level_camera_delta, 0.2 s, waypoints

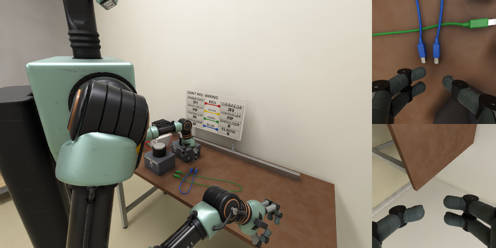R 272 482 380, 76 61 22, 45 -74 49, 23, tips 0 -20 129, 12 19 131, -12 20 131. L 52 633 979, 21 98 -1, -90 20 39, 22, tips 0 20 145, 12 -19 146, -12 -19 147. Base. Camera 717, 1 38 93, 100 -2 0

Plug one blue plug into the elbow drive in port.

R500500500500500500501t500500500i500500500m500500500 L503528495493499506499t500500500i500500500m500500500 B500500500
